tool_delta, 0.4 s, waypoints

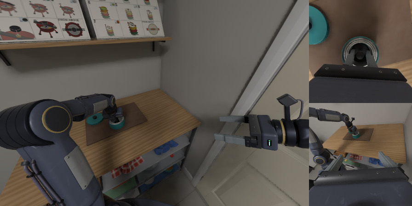R 234 280 243, -75 43 50, 60 14 79, 110. L -260 515 505, -6 95 31, 98 0 18, 35. Base. Camera 561, 0 59 81, 100 0 0

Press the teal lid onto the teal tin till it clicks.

R500500500500500500500 L521478465503501491500 B500500500
